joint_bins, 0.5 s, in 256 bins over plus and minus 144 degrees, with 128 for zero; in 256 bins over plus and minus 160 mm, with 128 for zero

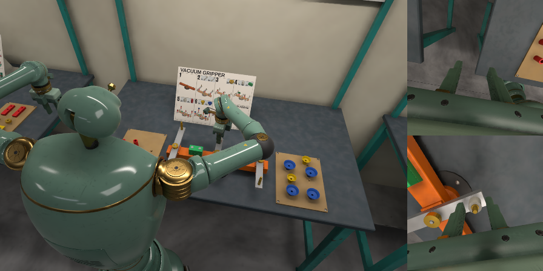R joints 94 57 -95 95 -123 100 108, 499 -336 112, 0 0 -100, 98 -19 0, 37. L joints 128 79 -109 115 142 -121 76, 391 402 242, 0 0 -100, -1 -100 0, 45. Torso joints 338. Base. Camera -360 -377 1019, 69 10 -72, 17 -99 3

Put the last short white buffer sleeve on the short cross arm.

131 128 128 130 128 131 127 85 128 128 128 128 128 128 128 104 128 128 128 128
